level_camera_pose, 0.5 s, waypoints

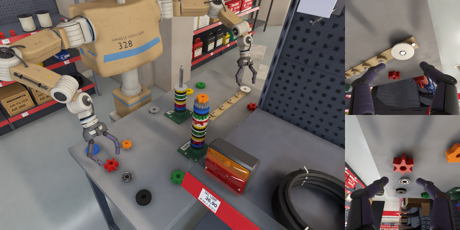R -247 687 556, 37 87 -34, 68 0 73, 60, tips 0 -39 146, 0 38 147. L 443 689 1117, 13 87 -48, 96 1 27, 75, tips 0 46 146, 0 -46 147. Base. Camera 754, 0 65 76, 100 -1 0
R438672389537587466568500573060t500500500i500500500 L611672529513587452596501527075t500500500i500500500 B500500500

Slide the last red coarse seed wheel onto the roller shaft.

R439682390537587466568500573060i500500499
